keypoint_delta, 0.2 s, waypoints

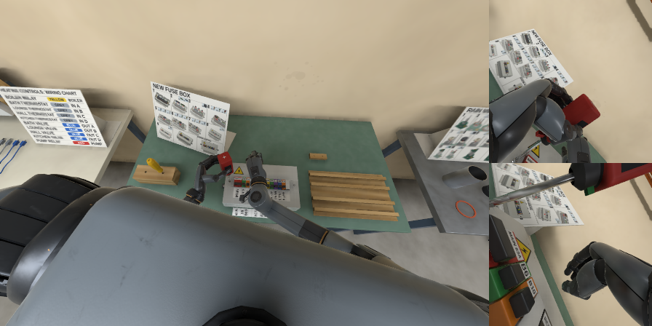R 57 671 359, 28 66 70, -39 -59 71, 10, tips 17 33 124, 25 60 124, 6 60 125, -13 40 67. L -76 540 273, 89 0 45, 45 0 -89, 36, tips 18 -17 123, 26 -69 125, 6 -70 125, -15 -70 121. Base. Head 17 63. Camera 1627, 0 89 46, 100 0 0

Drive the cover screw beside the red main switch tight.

R501499500501504496498499503t500500500i500500500r500500499 L500502499494499514506500488t505459486i498521493m500511497r500505499 B500500500 E499499
